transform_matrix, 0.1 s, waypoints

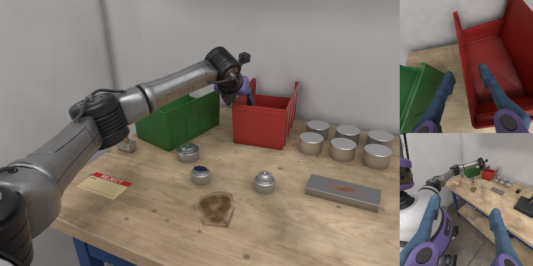R 307 -121 422, 1 93 -36, 96 -11 -26, 100. L 577 787 108, 44 56 -70, 78 -62 0, 50. Camera 214 -93 492, 23 86 -46, 96 -28 -4
right matrix: 0.283 0.959 0.007 0.307 0.344 -0.108 0.933 -0.121 0.895 -0.262 -0.360 0.422; gripper: 0.100
left matrix: 0.438 0.783 0.441 0.577 0.550 -0.621 0.558 0.787 0.711 -0.002 -0.704 0.108; gripper: 0.050

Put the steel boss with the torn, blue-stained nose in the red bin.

left matrix: 0.439 0.783 0.440 0.577 0.551 -0.622 0.557 0.787 0.710 -0.002 -0.705 0.105; gripper: 0.010
